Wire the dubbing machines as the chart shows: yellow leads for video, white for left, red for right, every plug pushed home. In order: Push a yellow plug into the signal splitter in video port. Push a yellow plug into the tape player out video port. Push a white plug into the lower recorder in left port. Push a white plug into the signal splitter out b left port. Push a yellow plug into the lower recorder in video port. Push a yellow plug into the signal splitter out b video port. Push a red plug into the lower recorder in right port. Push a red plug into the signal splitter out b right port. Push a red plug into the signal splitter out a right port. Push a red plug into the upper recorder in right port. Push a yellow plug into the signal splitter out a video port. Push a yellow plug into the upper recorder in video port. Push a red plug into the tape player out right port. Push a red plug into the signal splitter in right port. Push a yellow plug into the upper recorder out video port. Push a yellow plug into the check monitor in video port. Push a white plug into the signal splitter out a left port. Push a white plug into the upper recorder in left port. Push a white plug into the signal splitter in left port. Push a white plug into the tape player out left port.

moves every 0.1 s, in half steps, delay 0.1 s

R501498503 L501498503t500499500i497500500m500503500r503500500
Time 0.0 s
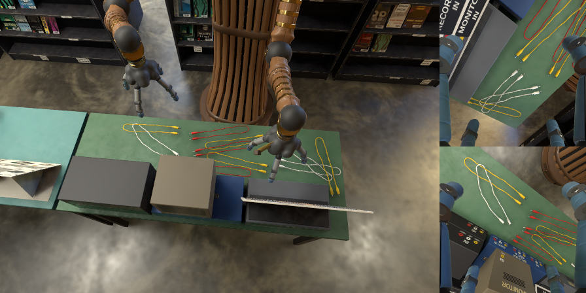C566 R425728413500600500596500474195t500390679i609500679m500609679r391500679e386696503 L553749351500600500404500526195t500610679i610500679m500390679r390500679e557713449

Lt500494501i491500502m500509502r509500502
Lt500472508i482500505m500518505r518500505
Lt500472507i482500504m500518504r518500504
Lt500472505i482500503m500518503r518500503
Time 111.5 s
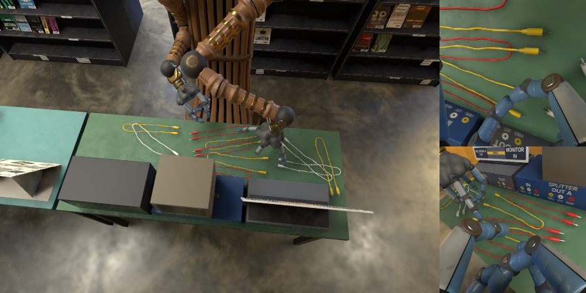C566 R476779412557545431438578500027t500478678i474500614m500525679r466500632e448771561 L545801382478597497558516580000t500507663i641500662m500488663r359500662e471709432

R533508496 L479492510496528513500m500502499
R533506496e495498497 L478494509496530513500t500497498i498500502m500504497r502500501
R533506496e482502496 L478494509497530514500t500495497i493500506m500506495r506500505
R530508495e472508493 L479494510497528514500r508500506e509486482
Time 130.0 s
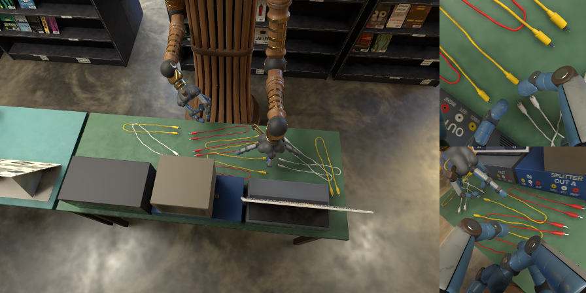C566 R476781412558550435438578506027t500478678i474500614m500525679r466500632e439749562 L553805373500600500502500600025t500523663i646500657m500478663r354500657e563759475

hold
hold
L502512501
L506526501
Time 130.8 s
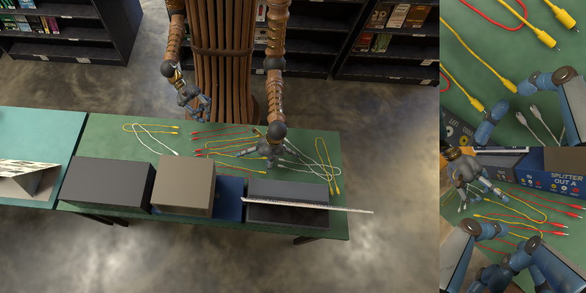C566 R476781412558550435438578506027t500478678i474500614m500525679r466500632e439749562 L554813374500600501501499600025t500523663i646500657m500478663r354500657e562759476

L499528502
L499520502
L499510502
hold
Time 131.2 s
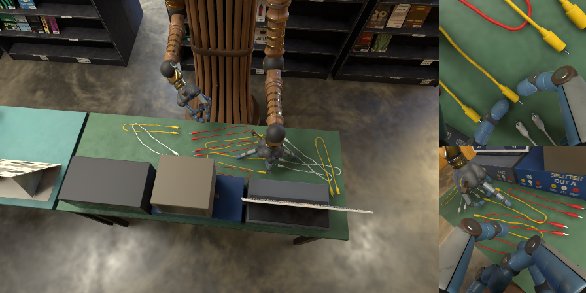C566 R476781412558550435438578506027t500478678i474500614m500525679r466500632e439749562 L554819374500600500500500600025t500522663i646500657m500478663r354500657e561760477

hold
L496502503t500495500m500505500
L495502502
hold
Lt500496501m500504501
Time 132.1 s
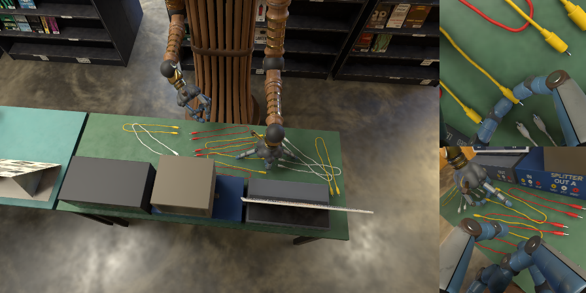C566 R476781413558550435438578506027t500478678i474500614m500525679r466500632e439749562 L553819373500600500500500600008t500513663i646500657m500486663r354500657e561760477

Lt500496496i493500506m500507494r506500505
Lt500493494m500510491r508500506
L498500504i492500506m500510493r508500506
L498494504i492500506r508500506
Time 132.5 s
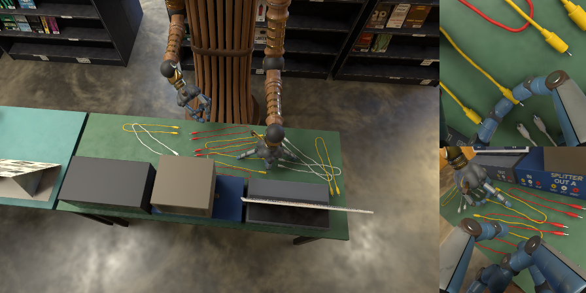C566 R476781412558550435438578506027t500478678i474500614m500525679r466500632e439749562 L553819374500600500500500600005t500512661i641500662m500487661r360500662e561760477

L498488504i492500506r508500506
L499482502i492500506m500510493r508500505
L499478502i492500505r508500505
L500474500i492500505r508500505
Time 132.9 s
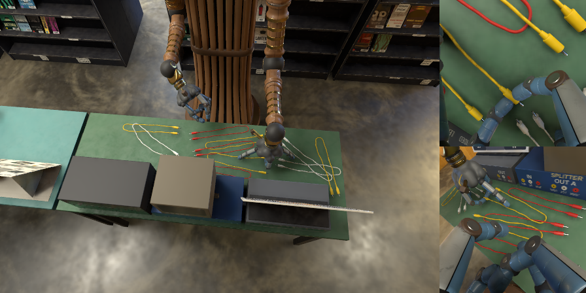C566 R476781412558550435438578506027t500478678i474500614m500525679r466500632e439749562 L553816374500600500500500600005t500512661i632500669m500487661r369500669e561760477

L499474502i492500505r508500505
L499476502i491500505r509500505
L500476500r509500504
L502478501
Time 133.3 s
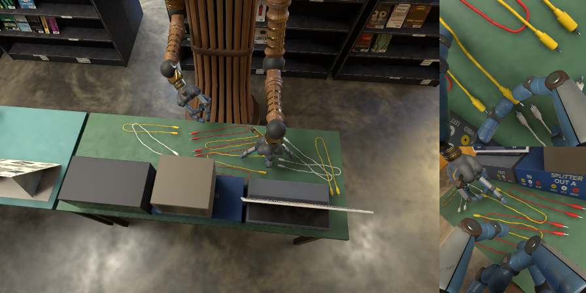C566 R476781412558550435438578506027t500478678i474500614m500525679r466500632e439749562 L553811374500600500500500600005t500512661i621500675m500487661r379500674e561759476

L502482501i496500502r504500502
L499484502
L499486502
hold
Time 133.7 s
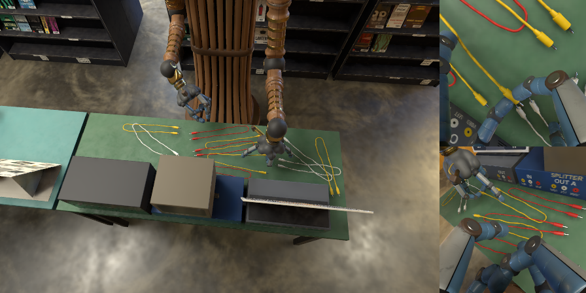C566 R476781412558550435438578506027t500478678i474500614m500525679r466500632e439749562 L553807374500600500500500600005t500512661i617500677m500487661r384500677e562759475

hold
L499498502
hold
hold
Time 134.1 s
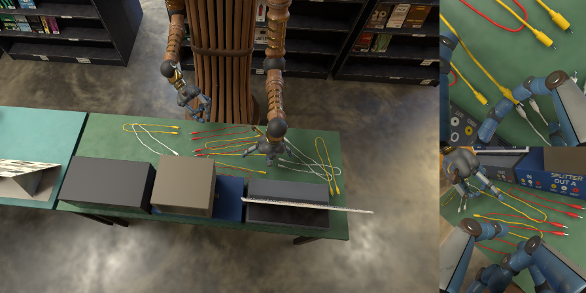C566 R476781412558550435438578506027t500478678i474500614m500525679r466500632e439749562 L553807374500600500500500600005t500512661i617500677m500487661r385500677e562759475

hold
L499498502
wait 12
L499498502
hold
hold
hold
hold
hold
hold
hold
hold
hold
Li503500498r497500498
Lr495500497
Lr495500497
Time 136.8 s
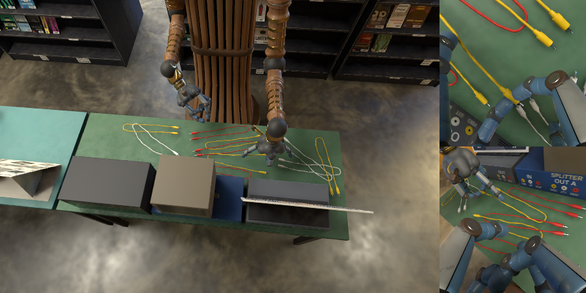C566 R476781412558550435438578506027t500478678i474500614m500525679r466500632e439749562 L553807374500600500500500600005t500512661i618500676m500487661r383500676e562759475

Li503500498r494500497
Li503500498r494500497
Li504500498r494500497
Li504500497r496500497
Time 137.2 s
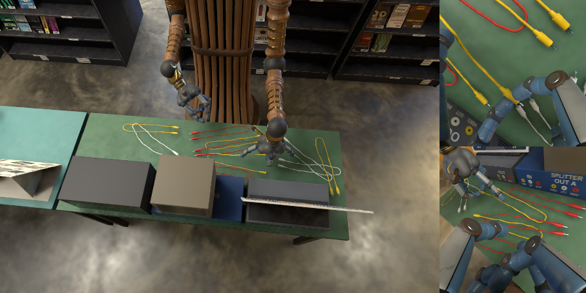C566 R476781412558550435438578506027t500478678i474500614m500525679r466500632e439749562 L553807374500600500500500600005t500512661i621500674m500487661r376500672e562759475

Li504500497r497500497
hold
hold
L499510502
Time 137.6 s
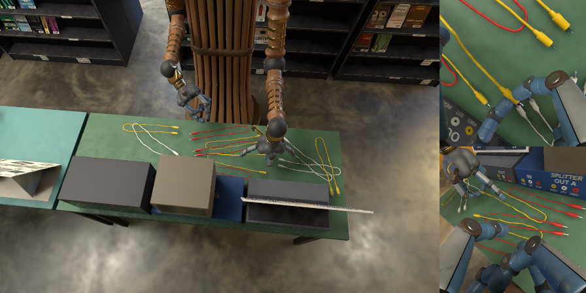C566 R476781412558550435438578506027t500478678i474500614m500525679r466500632e439749562 L553807374500600500500500600005t500512661i626500671m500487661r373500669e562759475

L498520504
L498528504
L501530503
L501530503
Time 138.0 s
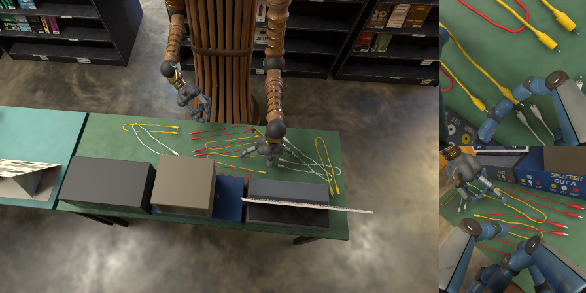C566 R476781412558550435438578506027t500478678i474500614m500525679r466500632e439749562 L553812374500600500500500600005t500512661i626500671m500487661r372500669e561759476

L501526503
L501522503
L498516504
L498512504
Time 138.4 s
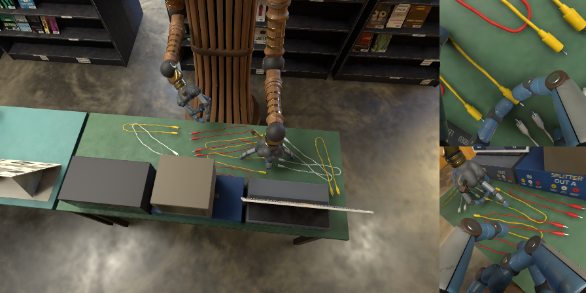C566 R476781413558550435438578506027t500478678i474500614m500525679r466500632e439748562 L554817374499600500500500600005t500512661i627501670m500487661r372500669e561760477

Li506500496r493500495
Lr493500495
Li506500496r493501495
Li507500495r493501495
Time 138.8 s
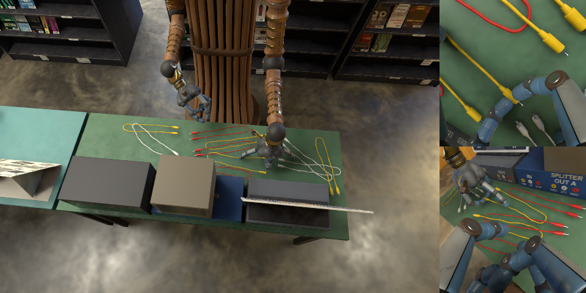C566 R476781412558550435438578506027t500478678i474500614m500525679r466500632e439749562 L554818374498600500500500600005t500512661i630501668m500487661r366500665e561760477

Lt500508502i515499491m500492502r490500494
Lt500512502i517499489m499488502r492500496
Lt500512502i513499490m499487503r497500499
Lt500504500i504500496m500495501r498500499
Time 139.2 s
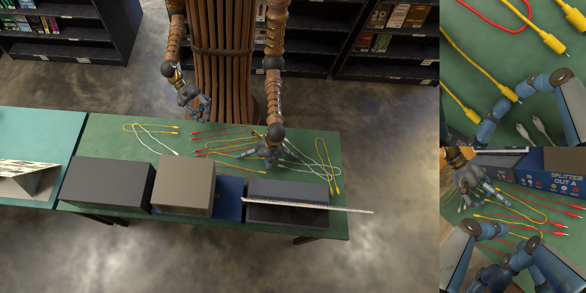C566 R476781412558550435438578506027t500478678i474500614m500525679r466500632e439749562 L553819374499600500500500600022t500521663i646500658m500480662r355500658e561760477

L499498502i501500499
Lt500498499i500500499m500503498r499500500
L499498502t500495497i498500502m500508495r504500504
Lt500493495i494500505m500512492r508500507
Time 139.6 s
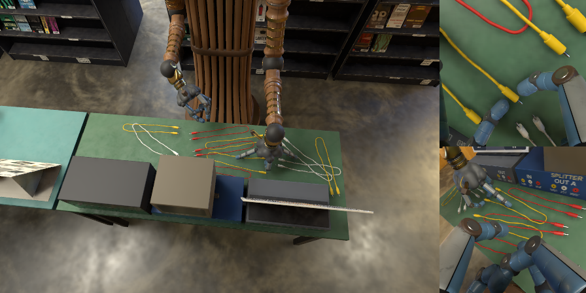C566 R476781412558550435438578506027t500478678i474500614m500525679r466500632e439749562 L553819374500600500500500600024t500522662i643500660m500478662r354500658e560760477

Lt500500501i504500497m500499501r499500499
Lt500503503m500494504
Lm500493505
L502500501
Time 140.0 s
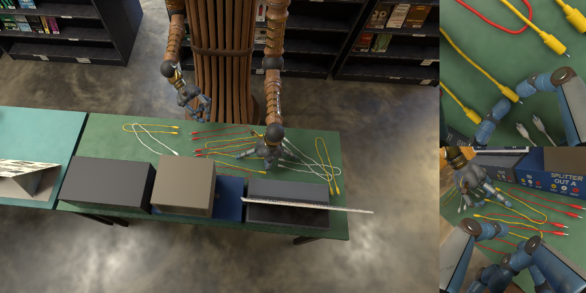C566 R476781412558550435438578506027t500478678i474500614m500525679r466500632e439749562 L553819374500600500500500600021t500521662i645500659m500480661r355500659e560760477

L506502501
L508504502
L505502503
Lm500499501
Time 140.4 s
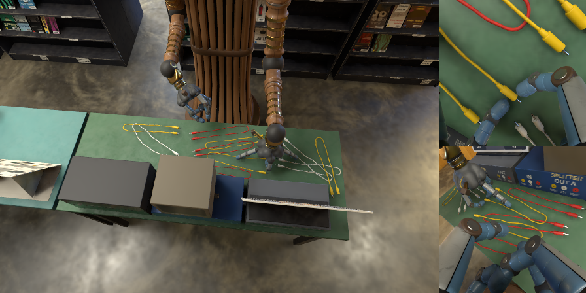C566 R476781413558550435438578506027t500478678i474500614m500525679r466500632e439748562 L554819374500600500500500600022t500521662i646500658m500479662r354500658e561760477

Lt500501501
hold
Lt500496501m499504501
hold
Lt500496501m500504501
Lt500496500m500504500
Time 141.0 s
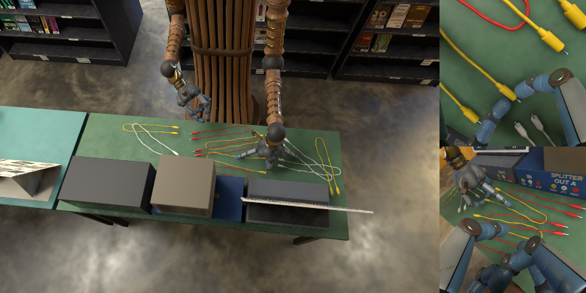C566 R476781413558550435438578506027t500478678i474500614m500525679r466500632e439749562 L554819374500600500500500600015t500517662i646500658m500482662r354500657e561760477

Lt500496500m500504500
Lt500499499m500502499r501500500
Lt500497498i495500504m500505496r503500503
Lt500495496i493500506m500509493r508500506
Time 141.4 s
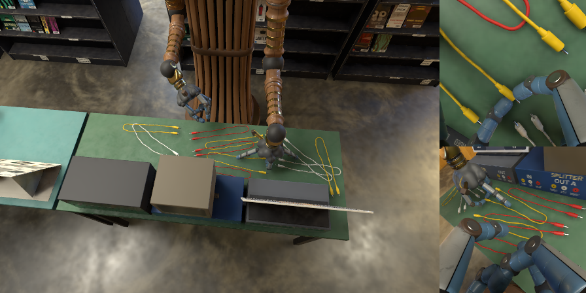C566 R476781412558550435438578506027t500478678i474500614m500525679r466500632e439749562 L555819374500600500500500600008t500514662i646500658m500486662r355500658e561760477

Lt500494496i492500506m500510493
Li492500506r510500508
Li492500506r508500506
Li492500506r508500506
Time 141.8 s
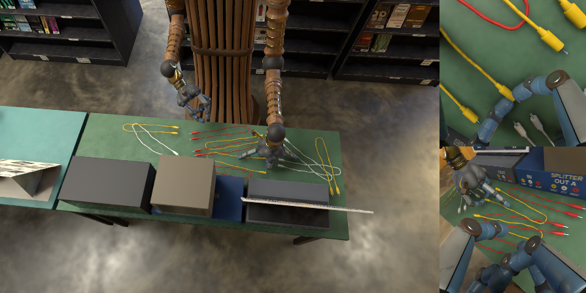C566 R476781413558550435438578506027t500478678i474500614m500525679r466500632e439749562 L555819374501600500500500600006t500513661i639500663m500487660r362500665e561760477

L499496502
L499488502i492500506r507500505
L499480502i492500505
L499472502i492500505
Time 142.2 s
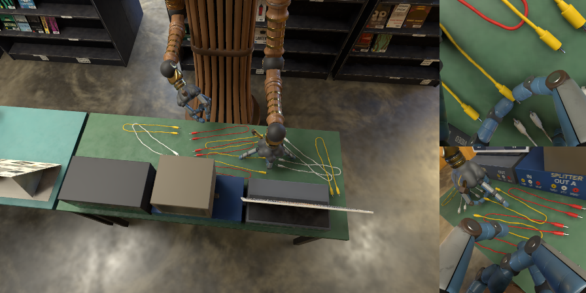C566 R476781412558550435438578506027t500478678i474500614m500525679r466500632e439749562 L555817374501600500500500600006t500513661i632500668m500487660r370500671e561760477

L499468502i492500505
L499470502i492500505
L499472502i492500504
L499476502
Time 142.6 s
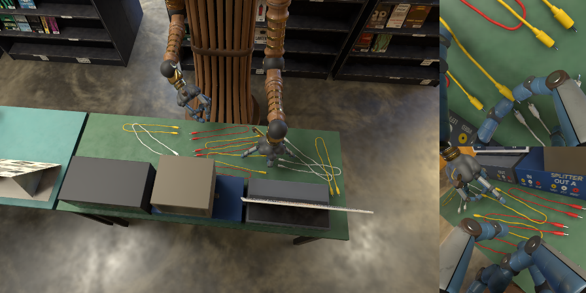C566 R476781412558550435438578506027t500478678i474500614m500525679r466500632e439749562 L555811374500600500500500600006t500513661i623500674m500487660r374500673e561760477

L500480500e513498493
L500484500i496500502
hold
hold
